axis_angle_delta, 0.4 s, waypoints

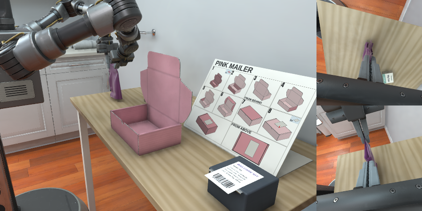R 504 10 188, -1 79 -62, 100 1 0, 2. L 502 113 171, 1 -11 -99, 100 1 0, 3. Base. Camera 69 -1195 425, 46 82 -34, 87 -49 0

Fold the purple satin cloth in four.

right position: -1.8 0.3 -1.8; rotation: -1.00 -0.03 0.01 2.5; gripper: 0.0
left position: -1.8 0.3 -1.7; rotation: -1.00 0.08 0.03 1.9; gripper: 0.0
base: 0.0 0.0 0.0
